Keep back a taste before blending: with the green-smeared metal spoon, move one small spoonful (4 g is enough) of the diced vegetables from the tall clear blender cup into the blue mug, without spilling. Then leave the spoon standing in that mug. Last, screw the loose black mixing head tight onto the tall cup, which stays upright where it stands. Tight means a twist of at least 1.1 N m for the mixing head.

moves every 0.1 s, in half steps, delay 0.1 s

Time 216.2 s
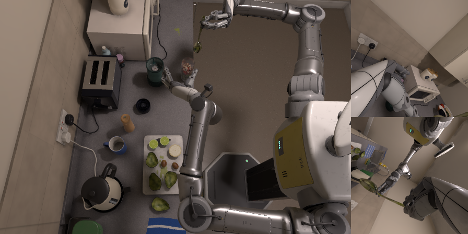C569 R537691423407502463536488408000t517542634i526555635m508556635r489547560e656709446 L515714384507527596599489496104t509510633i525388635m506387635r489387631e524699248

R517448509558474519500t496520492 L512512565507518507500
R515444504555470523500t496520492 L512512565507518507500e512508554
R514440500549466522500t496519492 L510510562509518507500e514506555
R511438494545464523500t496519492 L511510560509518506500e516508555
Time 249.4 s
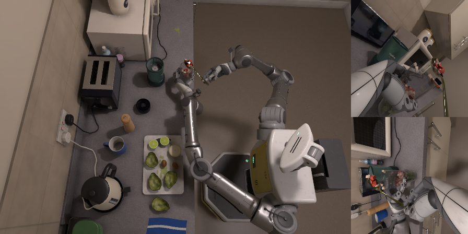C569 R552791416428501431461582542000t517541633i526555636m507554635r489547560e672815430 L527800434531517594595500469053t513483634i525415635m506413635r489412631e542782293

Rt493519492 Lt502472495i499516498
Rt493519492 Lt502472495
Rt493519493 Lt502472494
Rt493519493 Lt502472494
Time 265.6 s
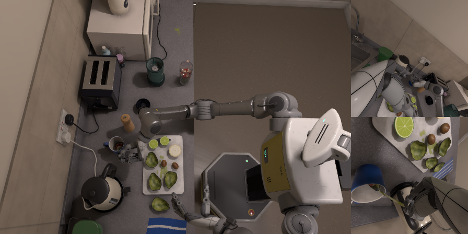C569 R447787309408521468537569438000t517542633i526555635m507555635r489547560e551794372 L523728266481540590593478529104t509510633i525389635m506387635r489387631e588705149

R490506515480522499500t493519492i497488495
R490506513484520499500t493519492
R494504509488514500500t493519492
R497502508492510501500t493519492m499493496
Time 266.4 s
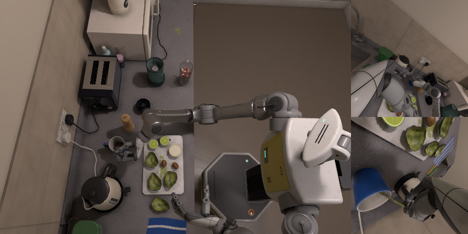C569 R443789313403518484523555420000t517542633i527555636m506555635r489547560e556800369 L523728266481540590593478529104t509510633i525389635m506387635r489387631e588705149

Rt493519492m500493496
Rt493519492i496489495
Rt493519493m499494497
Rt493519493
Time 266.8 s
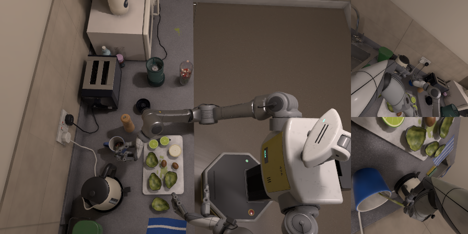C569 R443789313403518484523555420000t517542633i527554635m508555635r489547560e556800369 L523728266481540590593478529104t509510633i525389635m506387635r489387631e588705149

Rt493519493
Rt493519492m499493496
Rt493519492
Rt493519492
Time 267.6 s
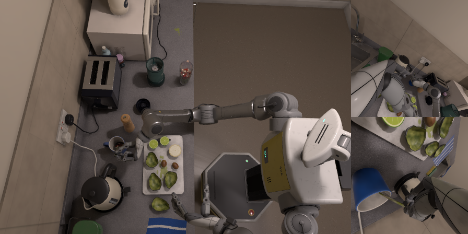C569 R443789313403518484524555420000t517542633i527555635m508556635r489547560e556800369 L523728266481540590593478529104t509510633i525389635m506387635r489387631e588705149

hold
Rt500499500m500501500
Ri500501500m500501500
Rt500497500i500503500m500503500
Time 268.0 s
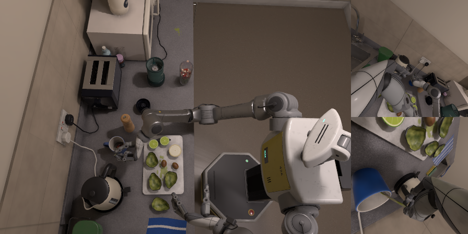C569 R443789313403518483524555420001t517540634i527557636m508557635r489547560e556800369 L523728266481540590593478529104t509510633i525389635m506387635r489387631e588705149

Rt499492500i500510500m500509500r500498504
Rt498489500i500514500m499512500r500499505
Rt498488500i499513500m499513500r500499506
Rt499493500r500499506
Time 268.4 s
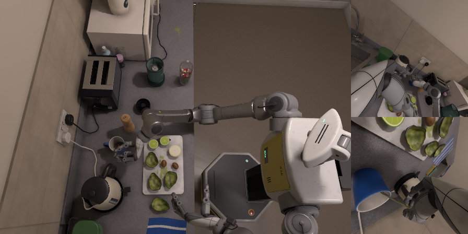C569 R443789313403518483524555420017t516533634i527566636m508565635r489545564e556800369 L523728266481540590593478529104t509510633i525389635m506387635r489387631e588705149

Rr500499505
Rt500501500r500499504
hold
R508498503
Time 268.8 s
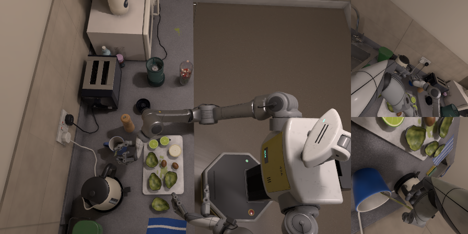C569 R443789313403518483524555420031t515527634i526573636m507574635r489544571e556800369 L523728266481540590593478529104t509510633i525389635m506387635r489387631e588705149

R521494505e511510498
R539486508
R557466511
R561454512
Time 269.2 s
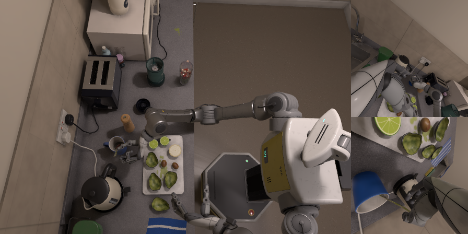C569 R449787314403518484524555420030t515527634i526574636m507574635r489544571e558802369 L523728266481540590593478529104t509510633i525389635m506387635r489387631e588705149

R541468509
hold
R502498502
R500498502
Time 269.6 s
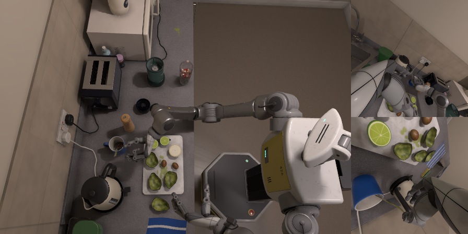C569 R456782315403518484524555420030t515527634i526574636m507574635r489544571e560803372 L523728266481540590593478529104t509510633i525389635m506387635r489387631e588705149

hold
hold
R505496507504498503500t499496500i500504500m500504500
R506494513509496506500t499493500i500508500m500508500
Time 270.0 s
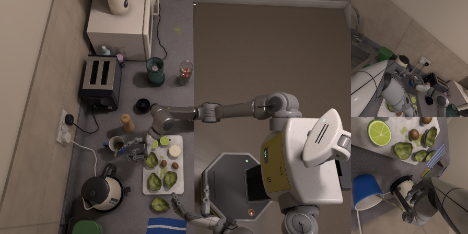C569 R455782315403518483524555420030t515527634i526574636m507574635r489544571e560803372 L523728266481540590593478529104t509510633i525389635m506387635r489387631e588705149

R508492526517494511500t498490500i500510500m500510500
R512490538526490514500t498489500i500511500m500511500
R516486549535484520500t498489500i500511500m500511500
R519482556545478523500t498489500i500511500m500511500
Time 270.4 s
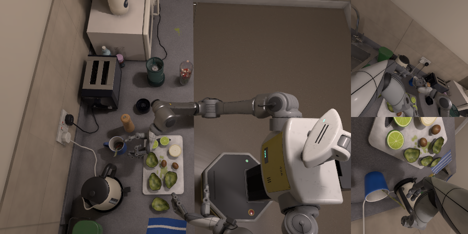C569 R457780321403512480523569431055t513516634i526586636m507586635r489544571e561802378 L523728266481540590593478529104t509510633i525389635m506387635r489387631e588705149

R523480558551474524500t498489500i500511500m500511500e503468571
R523482556555472523500t498489500i500510500m500511500e501464571
R525482548555470521500t498489500i500510500m500510500
R524482540556468517500t498490500i500509500m500510500
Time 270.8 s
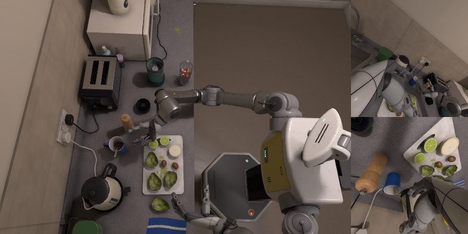C569 R462776332407506464518593467083t511502634i526600636m507601636r489544571e562796394 L523728267481540590593478529104t509510633i525389635m506387635r489387631e588705149

R523484534557466511500t498490499i500511499m500511500
R524488530558466507500
R522490528559468501500
R520492527559468497500
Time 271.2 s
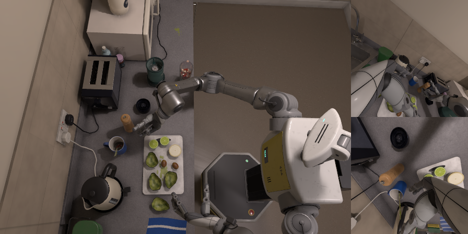C569 R467775339417518447513598513104t509490633i526613635m507613636r489544571e560783408 L523728267481540590593478529104t509510633i525389635m506387635r489387631e588706149

R517494531560470493500e472428522
R516496537560472489500e471428514
R513494547561474485500e472424512
R509494558561476483500
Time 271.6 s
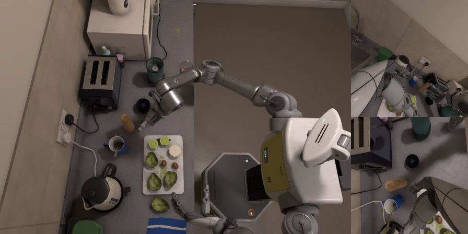C569 R471775346432548444510581557104t509490633i526613635m507613636r489544571e556767414 L523728267481540590593478529104t509510633i525389635m506387635r489387631e588706149

R505496568562476481500e479410515
R502496575560476479500e485390520
R500500579556474477500e491398517
R495506582554470476500
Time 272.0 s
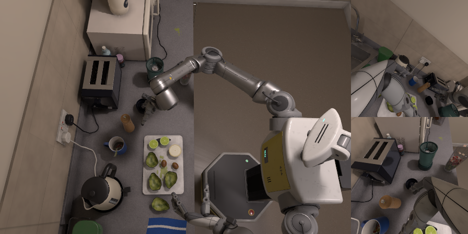C569 R473776362450578462506547588104t509490633i526613635m507613636r489544571e552748418 L523728267481540590593478529104t509510633i525389635m506387635r489387631e588706149

R490516575548464477500
R486526565542456478500
R481538554538450480500
R481548544532448479500
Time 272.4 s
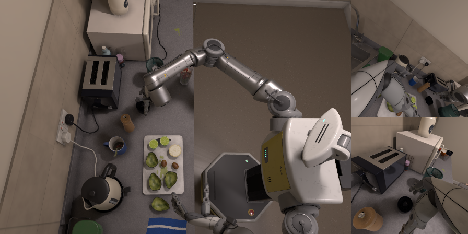C569 R471781378474594480483516597104t509490633i526613635m507613636r489544571e552736421 L523728267481540590593478529104t509510633i525389635m506387635r489387631e588705149

R482554534527446482500
R484558526523446483500
R487556518518452487500
R492548513514460490500
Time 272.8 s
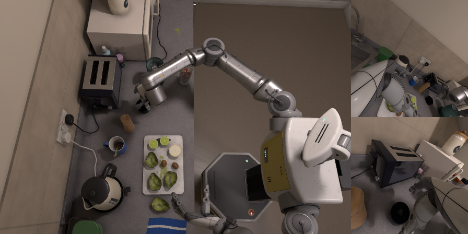C569 R468793386494600493448502585104t509490633i526613635m507613636r489544571e553736422 L523728267481540590593478529104t509510633i525389635m506387635r489387631e588705149

R494536509509470493500
R497524506507478495500
R500512500502488498500
R500504498500496500500
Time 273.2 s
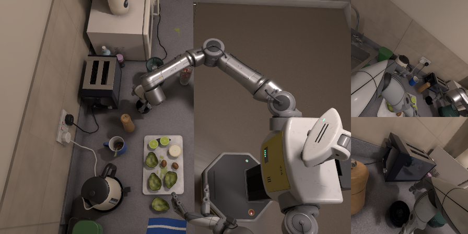C569 R467801388501600500431500573104t509490633i526613635m507613636r489544571e554738422 L523728267481540590593478529104t509510633i525389635m506387635r489387631e588705149

hold
hold
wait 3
R503498496
hold
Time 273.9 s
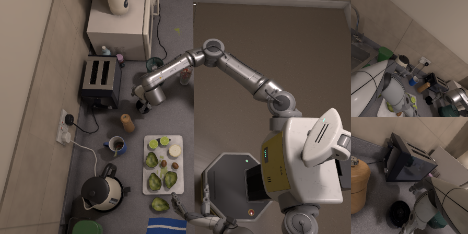C569 R466801388501600500431501572104t509490633i526613635m507613636r489544571e554738422 L523728267481540590593478529104t509510633i525389635m506387635r489387631e588705149

hold
R502500500
R502510500
R504522501500500502500
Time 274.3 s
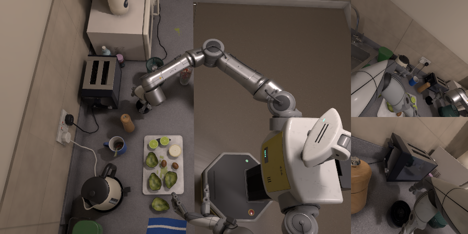C569 R466801387501600500431501572104t509490633i526613635m507613636r489544571e554739422 L523728267481540590593478529104t509510633i525389635m506387635r489387631e588705149

R504536501
R504544503
R504542503
R502538500
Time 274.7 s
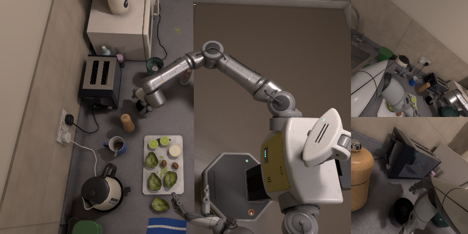C569 R467808388500600500431500572104t509490633i526613635m507613636r489544571e554742422 L523728267481540590593478529104t509510633i525389635m506387635r489387631e588705149

R502538498
R502536498
R502528500
R504520501
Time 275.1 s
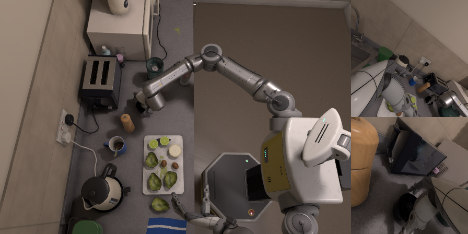C569 R466817388500600500431500572104t509490633i526613635m507613636r489544571e554746420 L523728267481540590593478529104t509510633i525389635m506387635r489387631e588705149

hold
hold
hold
Rt501505501i500496501m500496500
Rt501507501i500494501m500495500
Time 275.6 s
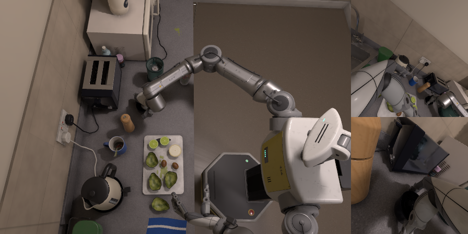C569 R467820388500600500431500572104t509490633i526613635m507613636r489544571e554748420 L523728267481540590593478529104t509510633i525389635m506387635r489387631e588705149

hold
Rt501504500i500496500m500496500
Rt501503500i500497500m500496500
Rt501504500i500496500m500495500
Rt501504500i500497500m500495500
Rt501504500i500497500m500495500
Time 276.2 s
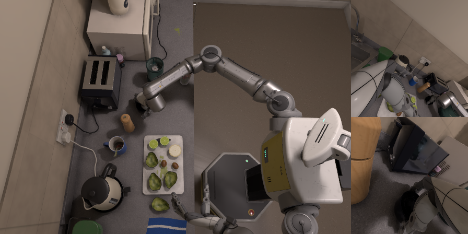C569 R467820388500600500431500572089t510500634i526603636m507605635r489544571e554747420 L523728267481540590593478529104t509510633i525389635m506387635r489387631e588705149

Rt501504500i500497500m500495500
Rt501504500i500497500m500495500
Rt501504500i500497500m500495500
Rt500499500i500497500m500501500
Ri500497500m500501500
Ri500497500
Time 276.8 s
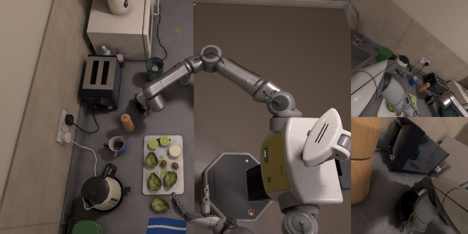C569 R467820388500600500431500572078t511504634i526598636m507599636r489544571e554747420 L523728267481540590593478529104t509510633i525389635m506387635r489387631e588705149

Ri500501500
Rt500513500i499496500m500494499r500500499
Rt501528498i499489500m500487499r500500497
R502488500t502538495i499482499m499482497
R502470500t502536495r500500497e498496500
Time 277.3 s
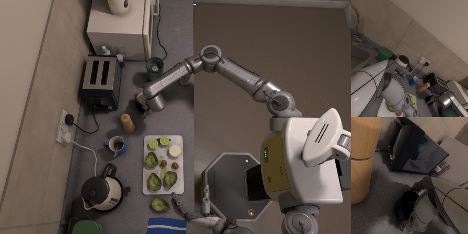C569 R467820388500600500431500572074t511507634i526596636m507598635r489544569e554747420 L523728267481540590593478529104t509510633i525389635m506387635r489387631e588705149

R502444500t502537494i499480499m500479497r500500497
R502422500t502537494r500500497
R502428500t502537494r500501497
R502462498t502537494r500501497
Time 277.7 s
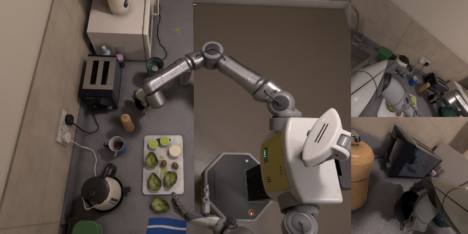C569 R466807388499600500431500572073t511507634i527595636m508598635r489544565e554743422 L523728267481540590593478529104t509510633i525389635m506387635r489387631e588705149

R502490500t502537494r500501497
Rt502537494r500501497
Rt502537494
Rt502537494r500501498
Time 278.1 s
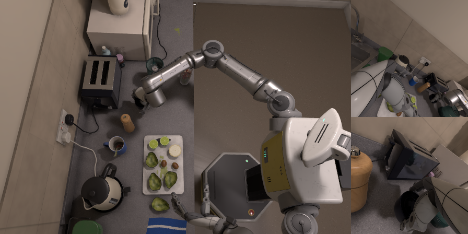C569 R467805388500600500431500572073t511507634i527595636m508598635r489546562e554741422 L523728267481540590593478529104t509510633i525389635m506387635r489387631e588706149

Rt502537494
Rt502537494e501528496
R502496500t502537494e505552495
Rt502537494i497481499e507560493
Rt502537494e506560489
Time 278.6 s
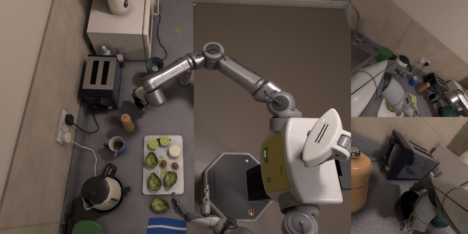C569 R467805388500600500431500572073t511507634i527595636m508598635r489546560e555746422 L523728267481540590593478529104t509510633i525389635m506387635r489387631e588706149

Rt502537494e506562487
Rt502537494e505562483
Rt502537494e503544484
R502500500502500500500t502537494
